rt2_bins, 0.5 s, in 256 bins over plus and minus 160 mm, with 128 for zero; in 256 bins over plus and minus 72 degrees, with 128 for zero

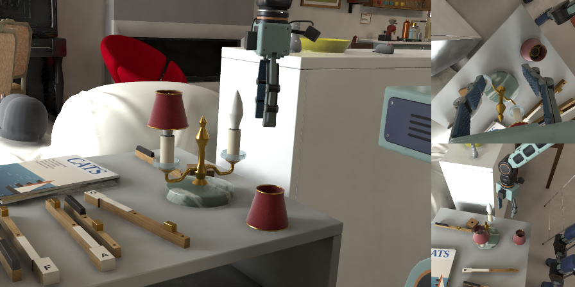R 505 88 196, 0 0 -100, -94 35 0, 80. Camera -404 650 384, 87 -43 -23, -43 -90 5

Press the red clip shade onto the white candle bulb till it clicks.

0 64 154 74 128 128 151 106
